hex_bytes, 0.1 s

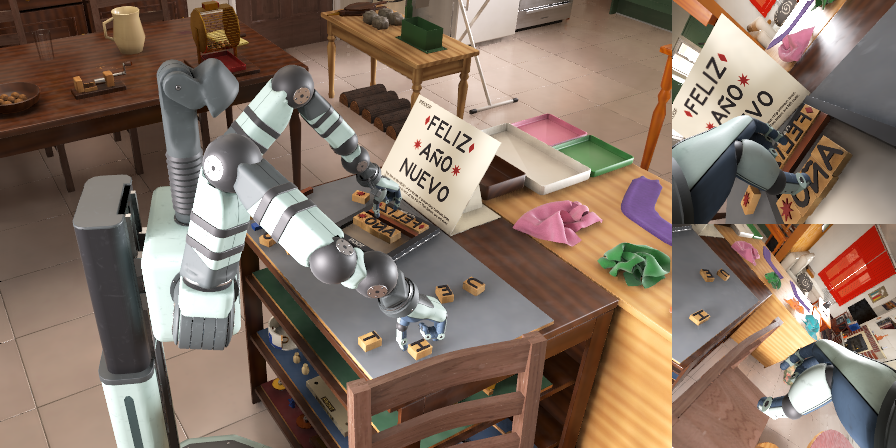R 145 831 898, 0 100 0, 93 0 38, 30, tips 12 10 105, 13 68 105, 6 36 62, -8 34 55. L 137 1018 1596, 0 100 0, -82 0 -57, 31, tips 13 -9 105, 13 -69 105, 5 -37 62, -9 -33 55. Base. Camera 1108, 0 55 83, 100 0 0

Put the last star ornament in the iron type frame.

8078027FE8008008009FE8008008008008008008008008008008008006F77E38007FC7FF99E96C800800800800800800800800800800800800800800800
